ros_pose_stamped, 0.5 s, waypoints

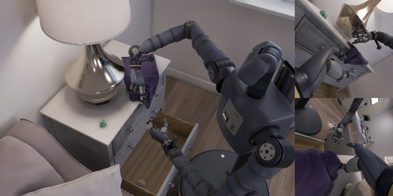R 432 -422 777, 37 14 -92, -17 98 8, 84, tips 17 38 125, 25 131 110, 4 142 112, -10 40 66, -21 39 60. L 342 -277 700, -41 -91 -3, -91 41 -7, 44, tips 15 -17 124, 24 -77 125, 6 -76 125, -10 -41 66, -22 -39 60. Camera 692 661 2007, -19 -63 -75, -96 28 1
right_pose: {position: {x: 0.4316, y: -0.4222, z: 0.7775}, orientation: {x: -0.076, y: 0.976, z: 0.058, w: 0.195}}
right_gripper: {position: 0.0837}
right_thumb: {thumb_x: 0.0174, thumb_y: 0.0377, thumb_z: 0.1247}
right_index: {index_x: 0.0247, index_y: 0.1306, index_z: 0.1100}
right_middle: {middle_x: 0.0038, middle_y: 0.1422, middle_z: 0.1118}
right_ring: {ring_x: -0.0097, ring_y: 0.0401, ring_z: 0.0664}
right_little: {little_x: -0.0213, little_y: 0.0390, little_z: 0.0598}
left_pose: {position: {x: 0.3420, y: -0.2768, z: 0.6998}, orientation: {x: 0.369, y: -0.615, z: 0.398, w: 0.572}}
left_gripper: {position: 0.0443}
left_thumb: {thumb_x: 0.0150, thumb_y: -0.0171, thumb_z: 0.1243}
left_index: {index_x: 0.0238, index_y: -0.0766, index_z: 0.1254}
left_middle: {middle_x: 0.0064, middle_y: -0.0764, middle_z: 0.1253}
left_ring: {ring_x: -0.0098, ring_y: -0.0406, ring_z: 0.0657}
left_little: {little_x: -0.0215, little_y: -0.0392, little_z: 0.0598}

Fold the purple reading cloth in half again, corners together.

right_pose: {position: {x: 0.4350, y: -0.4199, z: 0.7649}, orientation: {x: -0.076, y: 0.976, z: 0.058, w: 0.195}}
right_gripper: {position: 0.0843}
right_thumb: {thumb_x: 0.0175, thumb_y: 0.0376, thumb_z: 0.1248}
right_index: {index_x: 0.0248, index_y: 0.1306, index_z: 0.1100}
right_middle: {middle_x: 0.0038, middle_y: 0.1415, middle_z: 0.1123}
right_ring: {ring_x: -0.0097, ring_y: 0.0396, ring_z: 0.0659}
right_little: {little_x: -0.0211, little_y: 0.0390, little_z: 0.0598}
left_pose: {position: {x: 0.3420, y: -0.2768, z: 0.6999}, orientation: {x: 0.369, y: -0.615, z: 0.398, w: 0.571}}
left_gripper: {position: 0.0446}
left_thumb: {thumb_x: 0.0146, thumb_y: -0.0164, thumb_z: 0.1242}
left_middle: {middle_x: 0.0066, middle_y: -0.0766, middle_z: 0.1254}
left_ring: {ring_x: -0.0099, ring_y: -0.0401, ring_z: 0.0661}
left_little: {little_x: -0.0218, little_y: -0.0395, little_z: 0.0593}
